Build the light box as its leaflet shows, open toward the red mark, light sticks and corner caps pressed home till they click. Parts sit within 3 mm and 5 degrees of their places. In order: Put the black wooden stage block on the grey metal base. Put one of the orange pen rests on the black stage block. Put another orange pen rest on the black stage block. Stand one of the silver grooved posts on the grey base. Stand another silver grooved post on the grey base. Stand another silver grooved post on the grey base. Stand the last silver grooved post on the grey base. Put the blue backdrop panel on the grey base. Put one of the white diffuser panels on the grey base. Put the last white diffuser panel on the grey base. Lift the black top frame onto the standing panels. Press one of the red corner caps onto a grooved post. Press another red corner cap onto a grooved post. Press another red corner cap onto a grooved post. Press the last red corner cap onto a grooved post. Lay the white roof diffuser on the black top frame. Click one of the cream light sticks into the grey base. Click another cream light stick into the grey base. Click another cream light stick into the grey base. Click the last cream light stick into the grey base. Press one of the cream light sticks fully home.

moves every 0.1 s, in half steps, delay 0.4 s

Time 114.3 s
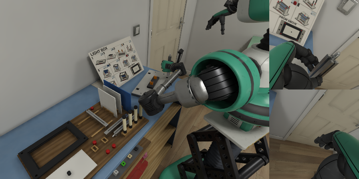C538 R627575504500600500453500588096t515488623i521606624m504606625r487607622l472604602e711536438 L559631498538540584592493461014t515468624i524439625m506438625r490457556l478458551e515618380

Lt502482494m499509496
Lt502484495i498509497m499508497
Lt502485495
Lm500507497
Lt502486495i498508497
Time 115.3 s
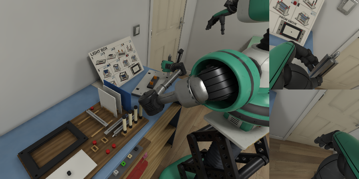C538 R627575504500600500453500588096t515488623i521606624m504606625r487607622l472604602e711536438 L559631498538540584592493461015t515468624i523439625m506438625r490457556l478458551e515618380

Lt503480493
Lm499509496
Lt503481494i498510497
hold
L498500499t502482494
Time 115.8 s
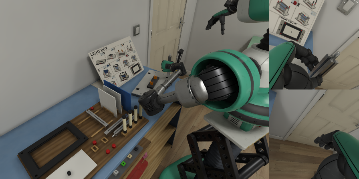C538 R627575504500600500453500588096t515488623i521606624m504606625r487607622l472604602e711536438 L559631498538540584592493461014t515467624i524439625m507438625r490457556l478458551e515618380

L496502501m500508497
L494502500i499509497
L496502499t502483495
L496502499
Lt502484495m499508497
L498498499i498508497m499507497
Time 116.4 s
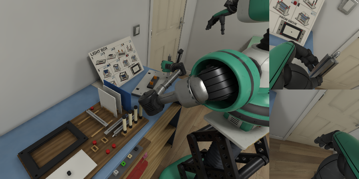C538 R627575504500600500453500588096t515488623i521606624m504606625r487607622l472604602e711536438 L559631499538540584592493461014t515468624i524439625m506438625r490457556l478458551e515618380

Lt502485495
hold
Lt503484495
Lt503482494
Lt503481494i499509497m500508497
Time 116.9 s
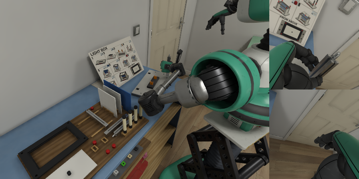C538 R627575504500600500453500588096t515488623i521606624m504606625r487607622l472604602e711536438 L558632499538540584592493461014t515468625i524439625m506438625r490457556l478458551e515618380

hold
L500500500
L502502501
L502502501
L502502501
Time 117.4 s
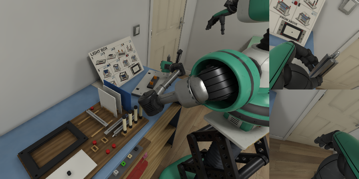C538 R627575504500600500453500588096t515488623i521606624m504606625r487607622l472604602e711536438 L558632499538540584592493461014t515468624i523439625m506438625r490457556l478458551e515618380

Lt502483494
hold
hold
hold
L501500498t503481494
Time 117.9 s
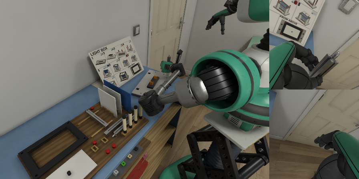C538 R627575504500600500453500588096t515488623i521606624m504606625r487607622l472604602e711536438 L558632499538540584592493461014t515468624i524439625m506438625r490457556l478458551e515619380

hold
Lm499509496
L500500500
hold
Lm500508497
L501502498
hold
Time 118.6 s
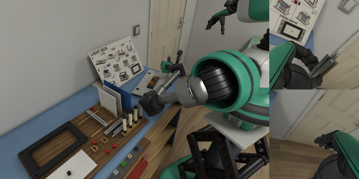C538 R627575504500600500453500588096t515488623i521606624m504606625r487607622l472604602e711536438 L559632499538540584592493461014t515468624i524439625m506438625r490457556l478458551e516619380

hold
L498500499
hold
Lt502482494
hold
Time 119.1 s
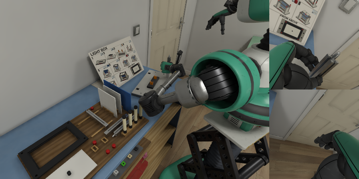C538 R627575504500600500453500588096t515488623i521606624m504606625r487607622l472604602e711536438 L559633499538540584592493461014t515468624i524439625m506438625r490457556l478458551e516619380

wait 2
L501498498
hold
L503500497
L503502497
hold
L502502499
L502502499
L502502499
hold
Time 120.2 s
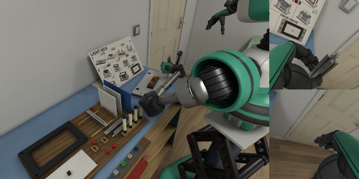C538 R627575504500600500453500588096t515488623i521606624m504606625r487607622l472604602e711536438 L559634498538540584592493461014t515468624i524439625m506438626r490457556l478458551e516619379

hold
L501498498
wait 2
L500500500t504483494
hold
L502502499
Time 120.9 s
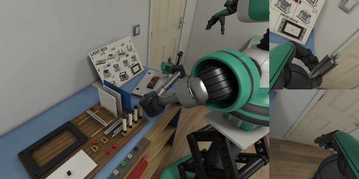C538 R627575504500600500453500588096t515488623i521606624m504606625r487607622l472604602e711536438 L559634498538540584592493461014t514468624i524439625m506438626r490457556l478458551e516620379

L502504499
L502506499t504481494m499510496
L502504499
L502504499
L502504499
hold
L502500499
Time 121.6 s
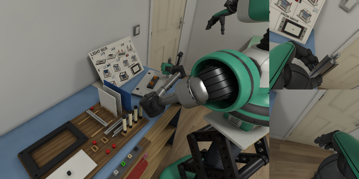C538 R627575504500600500453500588096t515488623i521606624m504606625r487607622l472604602e711536438 L560635498538540584592493461014t515468624i524439625m506438626r490457556l478458551e516620379

hold
hold
hold
Lt502491498i499504499m500505498
Lt501500500i500501500m500501500
Lt500501500i500499500m500499500
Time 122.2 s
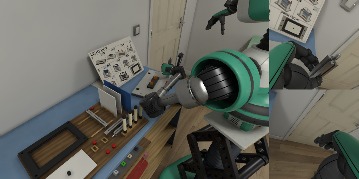C538 R627575504500600500453500588096t515488623i521606624m504606625r487607622l472604602e711536438 L560636498538540584592493461014t514468624i524439625m506438626r490457556l478458551e517621379

Lt500501500i500498500m500498500
Lt501501500i500497500m500498500
Lt501502500i500497500m500497500
Lt501508500i500492500m500493500r500501504l500501503
Lt500512499i500487500m500488499
Li500490500m500491499r500503504l501502506
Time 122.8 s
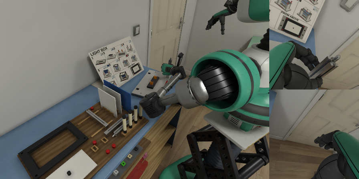C538 R627575504500600500453500588096t515488623i521606624m504606625r487607622l472604602e711536438 L560636498538539584592493461019t514470625i524437625m506435626r490457556l478458551e517621379

Lt500506500r500501505l500500503
Ll501501505
Lr500500504l501501503
hold
Lr500500502l500500501
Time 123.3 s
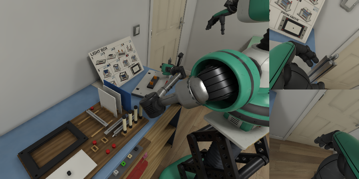C538 R627575504500600500453500588096t515488623i521606624m504606625r487607622l472604602e711536438 L560636498538539584592493461043t515482624i524424625m506424625r490460560l478460555e517621379

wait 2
L499500498
L497498495
L492492483
L487486471e479492479
L482480462
L480472459t500499500m500501500
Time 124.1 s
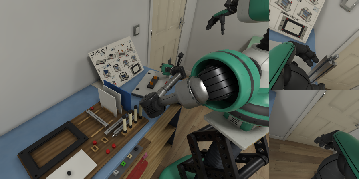C538 R627575504500600500453500588096t515488623i521606624m504606625r487607622l472604602e711536438 L560636498538540584592493461045t515484625i524424625m506423625r490460566l479461560e517621379

L480454459497502503500
L482436462493504504500m501500500e461464483
L483418466488504505500t500499500i500501500m500501500
L484410468488506505500t500498500i500502500
L484410468486506506500t500495499m500502500e466448503
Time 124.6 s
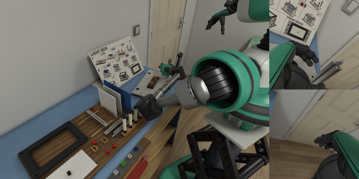C538 R627575504500600500453500588096t515488623i521606624m504606625r487607622l472604602e711536438 L556632490538539584592493461045t515483625i524424625m506423625r490460566l479461560e511619372

L480414467485506508500t500498500i500502500
L467430462481508509500t500496500i500502500m500502500
L454450456476510510500t500499500
L441466450473512513500t500497500i500502500m500502500
L434478448471512515500t500501500i500501500e465442448
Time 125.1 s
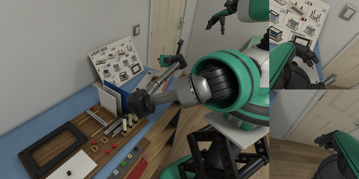C538 R627575504500600500453500588096t515488623i521606624m504606625r487607622l472604602e711536438 L552612480539549578591494458041t515481624i524425625m506425625r490460566l479461560e502608370

L429484444469512514500t500501500
L427486444469512514500t500501500m500499500
L426486446469512514500t500499500i500501500m500501500
L429486449469512514500
L431484451469512514500t500495499i500502500m500502500
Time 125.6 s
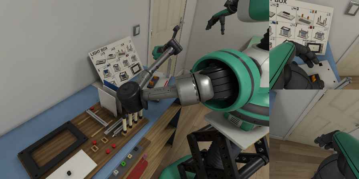C538 R627575504500600500453500588096t515488623i521606624m504606625r487607622l472604602e711536438 L539600467539568562587494452035t515478624i524428625m506428625r490460566l479461560e493594361

L433484452471512515500t500498500
L433484450471512515500t500497500m500501500
L432488445469510514500t501493499i499504499m500503499r500500498l500500498
L435494442471510513500t500499500i500501500m500501500r500501500l500501500
L438502441473510513500t500496499i500502500m500502500r500500499l500500499
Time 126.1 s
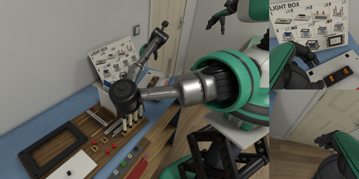C538 R627575504500600500453500588096t515488623i521606624m504606625r487607622l472604602e711536438 L519597452534587535583490445033t515477624i524429625m506429625r490460566l479461560e488582348

L440506433476510512500t499504501i500499501m500500501r500500501l500500501
L440508425478508510500t500502500m500499500
L441510421481506509500t500503501m500500501
L443514421481506509500i500501500m500501500
L445514424481508509500
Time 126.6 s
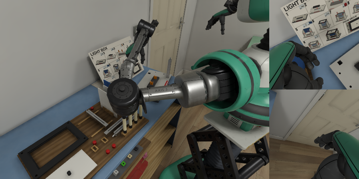C538 R627575504500600500453500588096t515488623i521606624m504606625r487607622l472604602e711536438 L501596436525597508579485440025t515472624i524432625m506431625r490460565l479461559e488576339

L444516426481508509500t500499500
L444516426481508509500
L445518424481506509500e527474449
L452524426483506508500
L462536435488506507500
